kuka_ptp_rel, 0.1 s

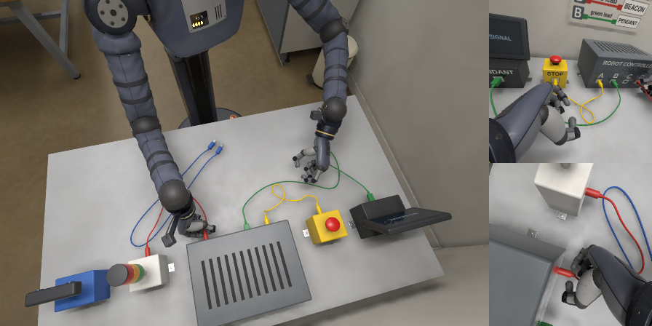R joints 20 13 3 93 12 -98 124, 584 -305 36, 58 47 -67, -29 -65 -70, 15, tips 15 26 107, 17 67 107, 6 44 68, -10 41 59, -22 40 53. L joints 43 35 -59 89 67 -35 41, 582 39 75, -12 -69 -72, -98 17 0, 14, tips 17 -27 106, 17 -68 108, 6 -44 74, -10 -40 66, -21 -40 59. Torso joints 781. Base. Camera 710 -274 826, -31 23 -92, 55 83 2

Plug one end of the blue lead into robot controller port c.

R: PTP_REL {A1 -0.16, A2 0.03, A3 0.09, A4 0.21, A5 0.05, A6 -0.06, A7 -0.03}
R: GRIP(14.7)
R: SET_middle({middle_x 0.0, middle_y 0.4, middle_z 1.7})
R: SET_ring({ring_x 0.0, ring_y -0.7, ring_z 2.6})
L: PTP_REL {A1 0.00, A2 -0.01, A3 0.00, A4 0.04, A5 -0.08, A6 -0.02, A7 0.07}
L: GRIP(14.0)
